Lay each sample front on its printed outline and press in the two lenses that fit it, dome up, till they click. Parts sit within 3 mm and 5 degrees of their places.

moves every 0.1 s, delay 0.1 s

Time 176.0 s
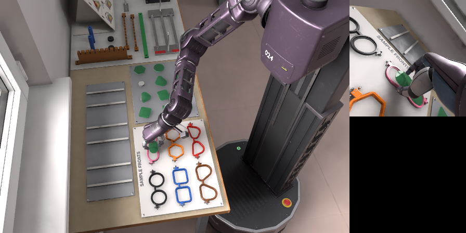C555 R484771413499600500405499469019t512517604i512561605m506537559r492535552l483534547e519717487

R499503491
R500502494
R500501496
hold
hold
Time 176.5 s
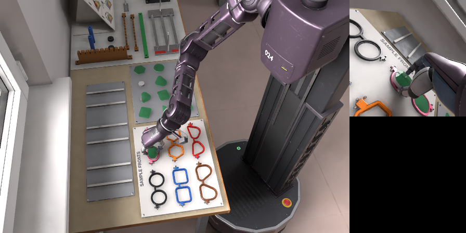C555 R483772410499600499405499469019t512517604i512561605m506537559r492535552l483534547e519718484

hold
hold
hold
R502500501t499504500i501496500
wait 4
R501500499500503501500
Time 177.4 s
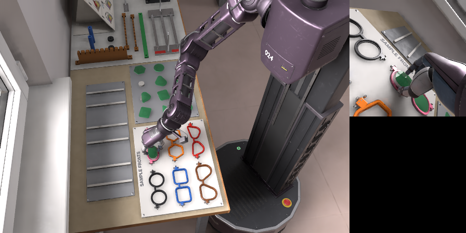C555 R483772410499600499405499469020t511517605i513561606m506537559r492535552l483534547e519718485

R501500498500505501500
R501501498
R501501499t501504499
hold
hold
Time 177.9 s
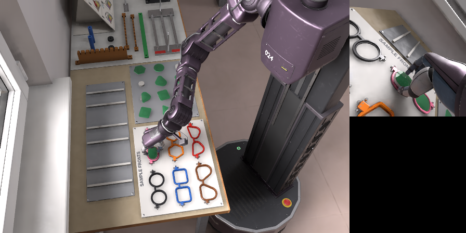C555 R483772410498600499404498473020t511517605i513561606m506537559r492535552l483534547e520719483

hold
Rt500502500i500498500
Rt499500500i500499500
Rt500498500i500502500
Rt500497500i500504500
Ri500503500
Rm500500501r500500501l500500501
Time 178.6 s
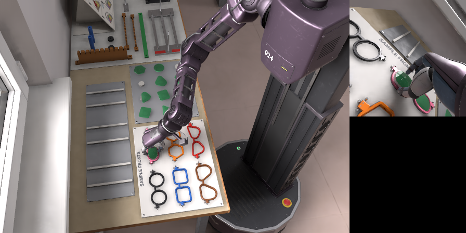C555 R483772410498600499404498473023t511515604i513565606m506537559r492535552l483534547e520719483

Rt501499500m500500502r500500502
Rm500500503r500499502l500500501
Rl500500501
Rr500500501
Rm500500501l500500501
Rr500500501
Rl500499501
hold
R500498500
R499496500
hold
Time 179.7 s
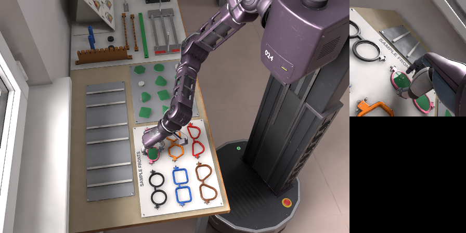C555 R483772410498600499404498473025t512514604i513565606m506537562r492534555l482533550e520719483

R500499500500501500500
hold
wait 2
Rt501505500i500494500
hold
Rt500505500i500493500
